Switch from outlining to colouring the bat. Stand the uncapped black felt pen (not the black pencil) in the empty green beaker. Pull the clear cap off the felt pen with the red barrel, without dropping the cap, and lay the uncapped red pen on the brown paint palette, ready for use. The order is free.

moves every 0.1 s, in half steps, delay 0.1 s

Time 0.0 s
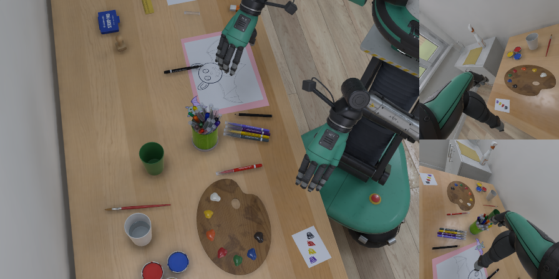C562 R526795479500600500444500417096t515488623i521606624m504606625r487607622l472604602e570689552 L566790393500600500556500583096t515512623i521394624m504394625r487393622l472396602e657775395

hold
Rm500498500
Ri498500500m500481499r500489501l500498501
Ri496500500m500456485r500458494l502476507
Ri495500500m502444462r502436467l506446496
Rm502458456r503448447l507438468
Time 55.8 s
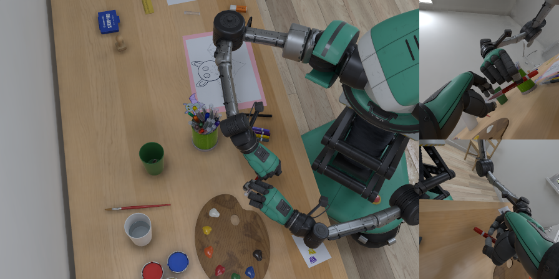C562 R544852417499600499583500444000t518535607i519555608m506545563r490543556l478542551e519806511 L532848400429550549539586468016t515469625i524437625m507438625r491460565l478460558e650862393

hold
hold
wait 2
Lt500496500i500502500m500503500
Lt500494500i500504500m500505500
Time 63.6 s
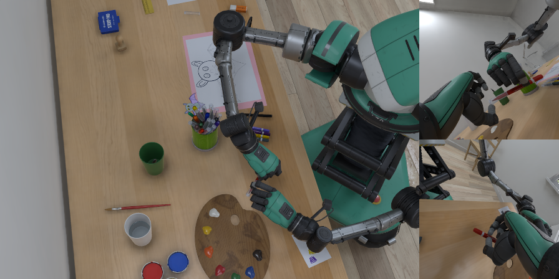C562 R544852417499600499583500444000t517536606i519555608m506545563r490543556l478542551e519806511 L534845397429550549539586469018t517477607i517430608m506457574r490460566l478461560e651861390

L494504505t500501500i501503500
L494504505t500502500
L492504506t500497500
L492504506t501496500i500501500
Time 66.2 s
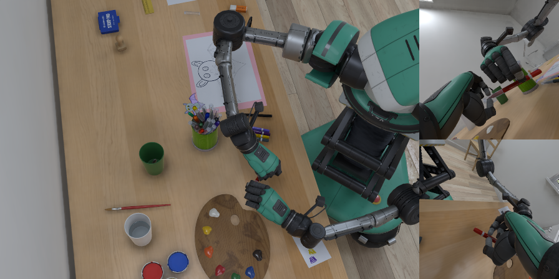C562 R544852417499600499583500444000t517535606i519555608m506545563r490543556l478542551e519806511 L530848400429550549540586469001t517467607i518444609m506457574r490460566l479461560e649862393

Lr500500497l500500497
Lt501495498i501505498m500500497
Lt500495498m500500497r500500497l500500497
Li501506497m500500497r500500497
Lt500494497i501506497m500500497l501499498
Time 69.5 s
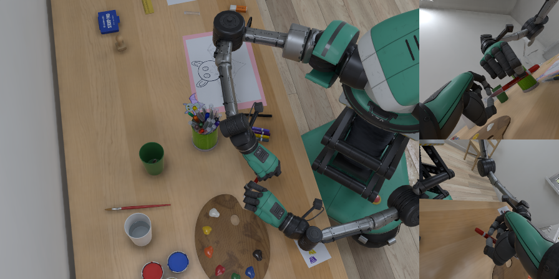C562 R543852416499600499583500444000t515536607i519555608m506545563r490543556l478542551e519806510 L528850399429550549540586469000t520465607i522445609m506455562r490457556l478459551e648859391

Rt505519488i504483488 Lt502481488i501518487
Ri504482487
Rt505520487 Lt502480487
L497498492
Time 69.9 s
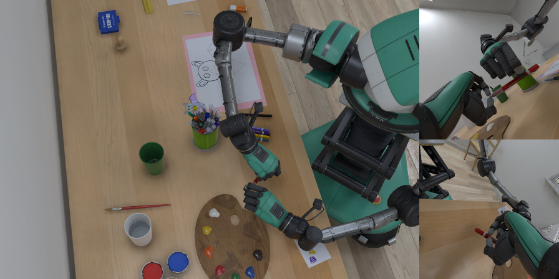C562 R543852416499600499583500444000t515536607i519555608m506545563r490543556l478542551e519806510 L528850399429550549540586469001t519465607i519445608m506455562r490457556l478459551e648859391

Rt506520487 L494498489
L495498491
L498498494
L498498497
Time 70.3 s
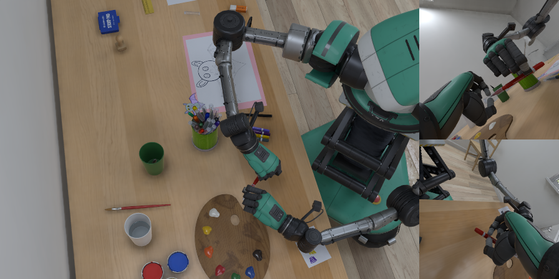C562 R544852417500600499583500444000t516536607i519555608m506545563r490543556l478542551e519806511 L528850397429550549540586469001t519465607i519445608m506455562r490457556l478459551e647858390

hold
L500500500
hold
Rt505519488i503483488 Lt501482488i503516489
Rt505516491i503485491 Lt501484490i503514491
Rt504514492i502487492 Lt501486491i502512492
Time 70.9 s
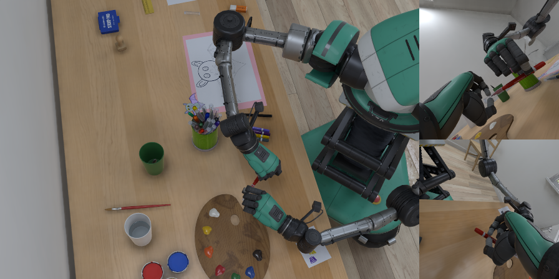C562 R544852417500600499583500444000t516535607i519555608m506545563r490543556l478542551e519806511 L527850397429550549540586469001t519465607i519445608m506455562r490457556l478459551e647858390

Rt504513493i502489493 L498500497t501488492i502511493
Rt504512493i502490493 L494500492t501489493i502510494e495490491
Rt504511494i502490494 L494498489t500489494e497488487
Ri502491494 L494498489t500490494i500509495e497488487
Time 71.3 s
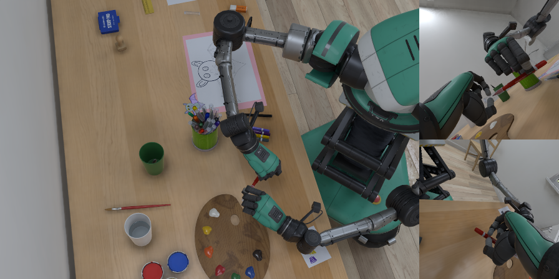C562 R544852417500600499583500444000t517535607i519554608m506545563r490543556l478542551e519806511 L527850396429550549540586469001t520465607i521445608m506455562r490457556l478459551e646857389

L495498491e495490494
Rt503510495i502491495 L495498491e493490498
Ri502492495 Lt501490495i502508496e494494499
hold
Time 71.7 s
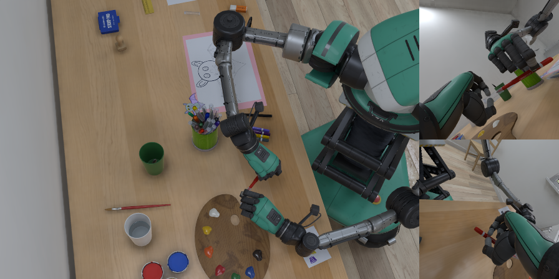C562 R544852417500600499583500444000t518535607i519554608m506545563r490543556l478542551e519806511 L526850393429550549540586469001t519466607i519445608m506455562r490457556l478459551e645855388

hold
Rt501509495 L495500497t500491495
L491500492t500492496i500507496e491486492
Rt501508496 L490498487e490482490
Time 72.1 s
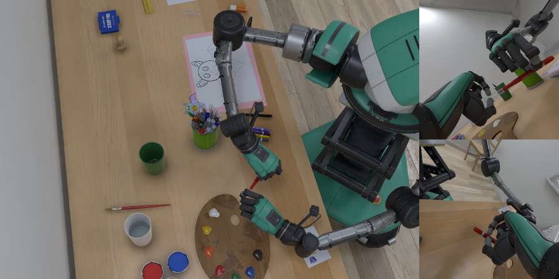C562 R544852417500600499583500444000t518535607i520554608m506545563r490543556l478542551e519806511 L525850393429550549540586469001t519465607i520445609m506455562r490457556l478459551e644854388

Ri500493496 L490498485e490482490
L490498487e489484493
L491498489t501493496e489484493
L491498489e489482493
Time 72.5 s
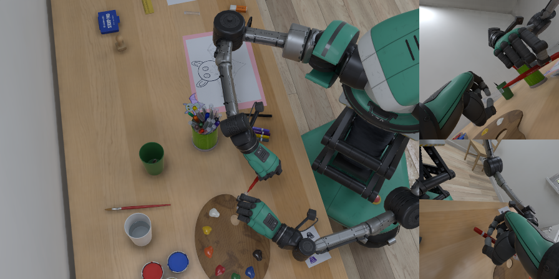C562 R544852417499600499583500444000t518535607i520554608m506545563r490543556l478542551e519806511 L523850390429550549540586469001t518465607i519445609m506455562r490457556l478459551e642850386

L490500487e488482494
Le492488496
hold
hold
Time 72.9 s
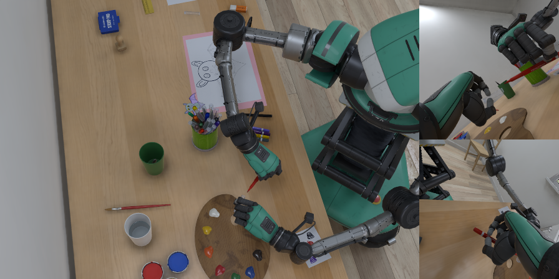C562 R544852417499600499583500444000t518535607i520554608m506545563r490543556l478542551e519806511 L521850388429550549540586469001t518466607i519445609m506455562r490457556l478459551e640847385

hold
L503498498
L505498496
L509496493500500497500
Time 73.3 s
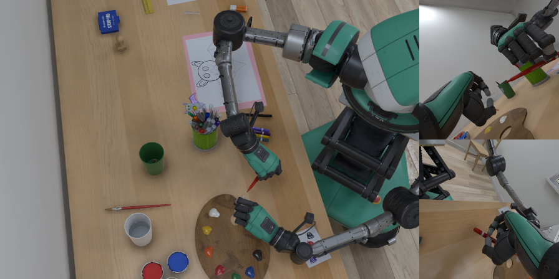C562 R544852417500600499583500444000t518535607i520554608m506545563r490543556l478542551e519806511 L522850388429550549540586469001t518466607i519445609m506455562r490457556l478459551e640848385

L514496492499500496500
L518496488498500494500e521496478
L523496487497500492500
L526494482495500491500
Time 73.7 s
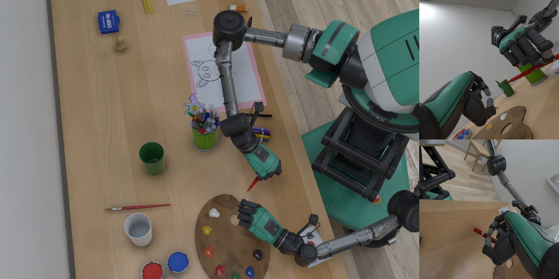C562 R544852417500600499583500444000t518535607i520554608m506545563r490543556l478542551e519806511 L525849385431554548543584468001t518466607i519445609m506455562r490457556l478459551e645847381

L531494481495500491500
L535492477496500488500
L537494476494500487500
R499498498 L536494474493502485500
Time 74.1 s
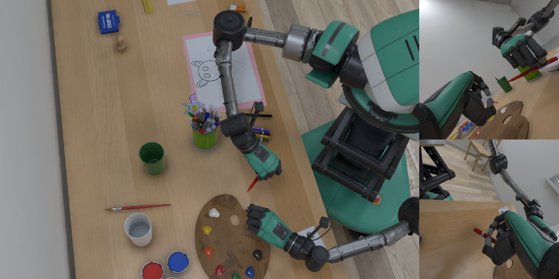C562 R544852417500600499583500444000t518535607i520554608m506545563r490543556l478542551e519806511 L532848381435561546550579465001t518466607i519445609m506455562r490457556l478459551e651846376

R496498495 L535496477493502485500
R495500491 L535496480492500483500
R493502485 L534498485492500483500
R489500480e497492480 L534500488492500483500t499493496e531476475
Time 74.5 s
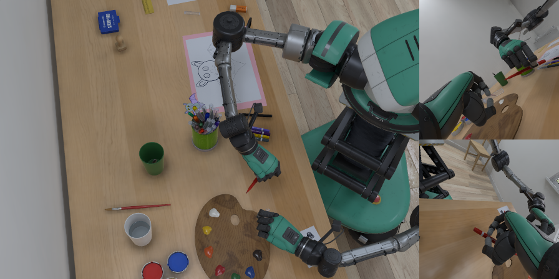C562 R543852415500600499583500444000t518535607i520554608m506545563r490543556l478542551e518806509 L540848376443571542559571461001t518466607i519445609m506455562r490457556l478459551e657842371

R483500475500502500500e496490475 L535504493492500483500
R480498472 L539504497492500483500
R481500469502502499500 L540504502492500483500
R481500467 L539506504492502483500
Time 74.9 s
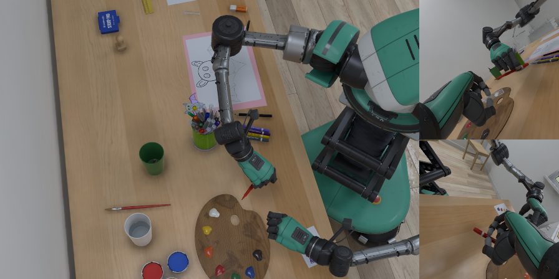C562 R539852409500600500582500443000t518535607i520554608m506545563r490543556l478542551e517805503 L548850375452579537567561457001t517465607i519445609m506455562r490457556l478459551e665838366

R480500465500502500500 L538506506492502483500
R480500465 L536508510492500483500
R478500466500504500500 L536508513492500483500
R479502468 L533508512492500483500
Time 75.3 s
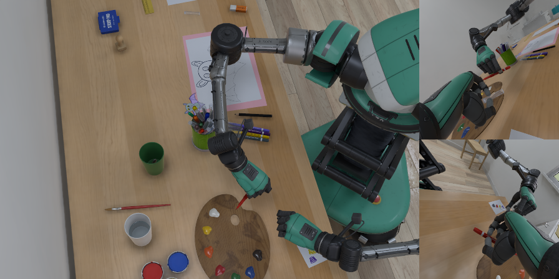C562 R534852402501600501581500442000t518535607i520554608m506545563r490543556l478542551e517805496 L556852377462587533573550454001t517466607i519445609m506455562r490457556l478459551e671835364

R479502468 L527510512491500482500
R481502467500502500500 L520512515491500482500
R481502467500504500500e501494466 L515510516492500483500
R484504467500504500500e502492468 L511512520492500483500
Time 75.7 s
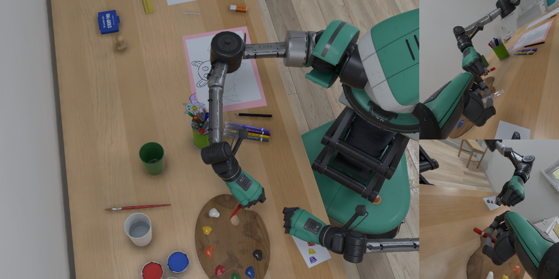C562 R530853395501600501580500440000t518535607i520555608m506545563r490543556l478542551e517805488 L561855380473592527579537451001t517466607i519445609m506455562r490457556l478459551e674831362

R485506466500504500500 L505512519490498485500
R491510466500504500500 L502514522490498485500
R494514467502506499500 L499518524492498483500e485478494
R497516467 L496520527492498483500
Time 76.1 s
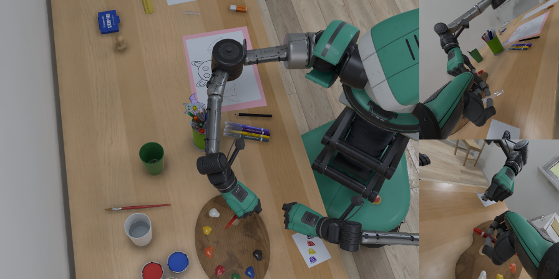C562 R528855387502600502578500438000t518535607i520555608m506545563r490543556l478542551e517805481 L562858384484597521583525450001t517466606i519445609m506455562r490457556l478459551e671828361

R499520467502504499500 L493522526490498485500
R502520468502504499500 L490522526490498485500
R503518469500506500500 L487520526492498486500
R503518472500504500500 L487518523493498488500
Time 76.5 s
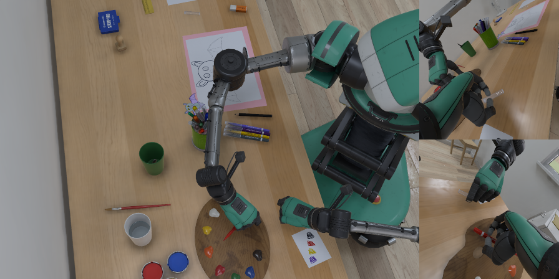C562 R528860380503600503576500435000t518535607i520555608m506545563r490543556l478542551e519807474 L560863389494599514586512450001t517466606i519445609m506455562r490457556l478459551e666825361

R503518475500504500500 L490518523494498489500
R503514478 L491512517495498491500
R502510483500502500500 L493510513
R503508490 L495506509498500497500
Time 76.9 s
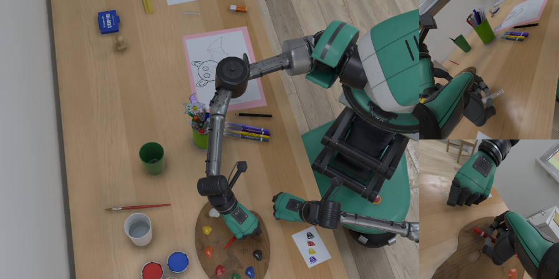C562 R528863376504600504575500434000t518535607i520555608m506545563r490543556l478542551e520808469 L559866392501599511587505451001t517465606i519445609m506455562r490457556l478459551e661824362

R502506493500502500500 L498504507
L498500504499500498500
hold
hold
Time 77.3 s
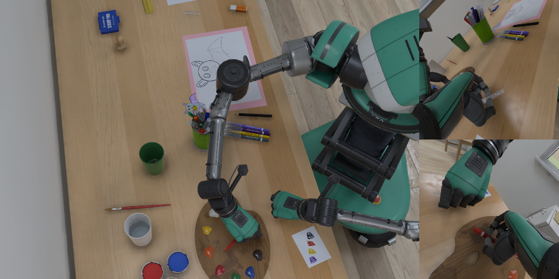C562 R529864375504600504574500433000t518535607i520555608m506545563r490543556l478542551e520809468 L558867393502599510587503451001t517465606i519445609m506455562r490457556l478459551e660824362

hold
L500502500
L500506500
L501510502
L501510502
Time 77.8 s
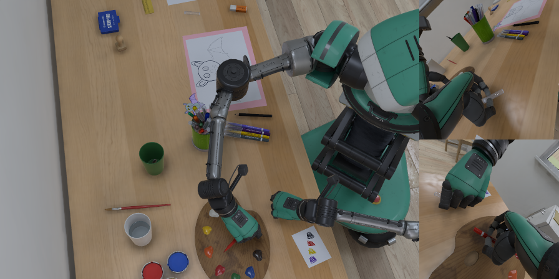C562 R529864375504600504574500433000t518535607i520555608m506545563r490543556l478542551e520809468 L558868393502599510587503451001t517465606i519445609m506455562r490457556l478459551e660824363

L500508500
L500506500
hold
L501502502
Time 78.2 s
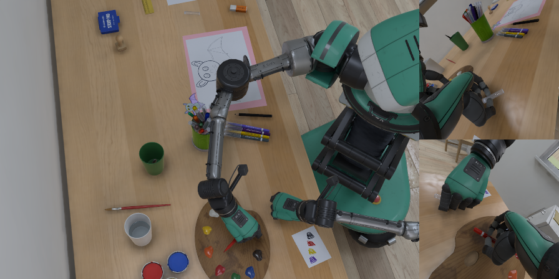C562 R529864375504600504574500433000t518535607i520555608m506545563r490543556l478542551e520809468 L558870393502599510587503451001t517465606i519445609m506455562r490457556l478459551e660825363

L500502500
L500504500
hold
L501502502
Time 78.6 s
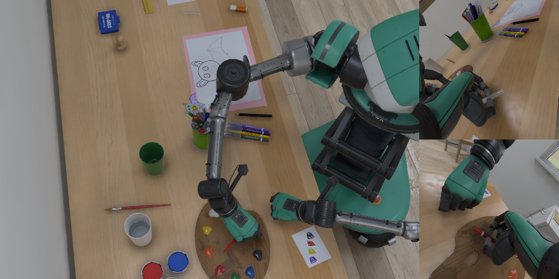C562 R529864375504600504574500433000t518535607i520555608m506545563r490543556l478542551e520809468 L558870393502599510587503451001t517465606i519445609m506455562r490457556l478459551e660825363

L501502502
hold
L500502500
L500504500
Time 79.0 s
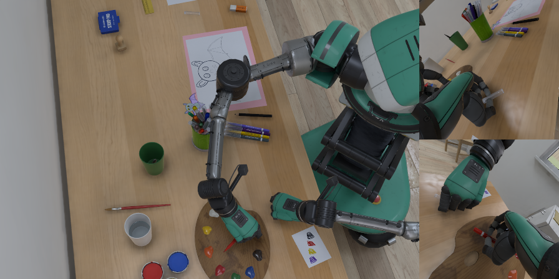C562 R529864375504600503574500433000t518535607i520555608m506545563r490543556l478542551e520809468 L558870393502599510587503451001t517466606i519445609m506455562r490457556l478459551e660825363

L500500500
hold
hold
hold
hold
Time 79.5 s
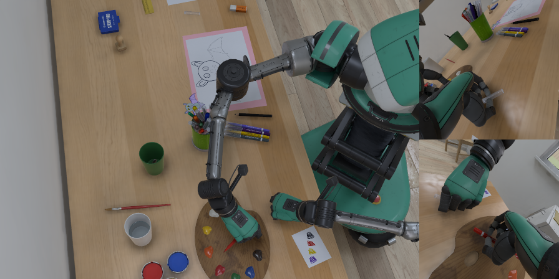C562 R529864375504600504574500433000t518535607i520555608m506545563r490543556l478542551e520809468 L558870393502599510587503451001t517466606i519445609m506455562r490457556l478459551e660825363

hold
Lt500495498i501505497
Lt500499499i500502499
Lt500501500i500499500
Lt500502500i500498500
Lt500503500i500498500
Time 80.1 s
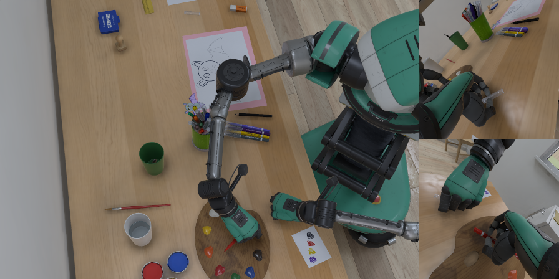C562 R529864375504600503574500433000t518535607i520555608m506545563r490543556l478542551e520809468 L558870393502599510587503451002t517466606i519444609m506455562r490457556l478459551e660825363

L501500502t500503501i500497500
Lt500506500i499492499m500501502r500501502l500500501
Lt500506501i499491499m500502507r500502504l500501503
L500498500t500503500m500502507r500501503
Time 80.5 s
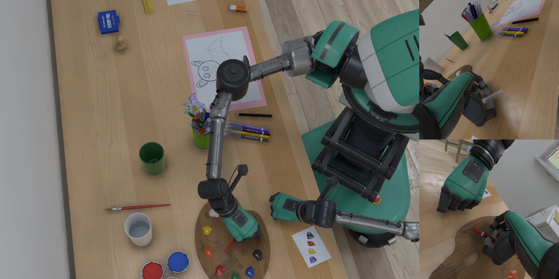C562 R529864375504600504574500433000t518535607i520555608m506545563r490543556l478542551e520809468 L558871393502599510587503451010t517471607i518438608m506455564r490458557l478459552e660826363

Lm500501507r500501506l501502505
Lm500500505r500501505l500500503
L501494502m500500504r500500504l500500503
L501486502r500500502l500500502
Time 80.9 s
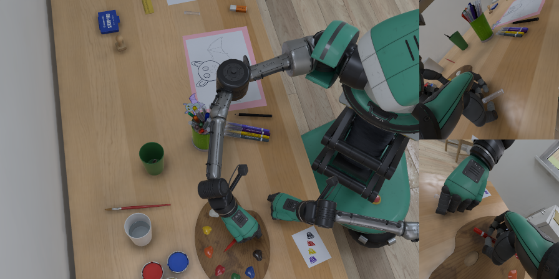C562 R529864375504600504574500433000t518535607i520555608m506545563r490543556l478542551e520809468 L558870393502599510587503451013t517473607i518433608m506457572r490460563l478460556e660825363

L500472500r500500502
L500460500500498500500
L503450500500496503500l501500501
L506442498499496506500
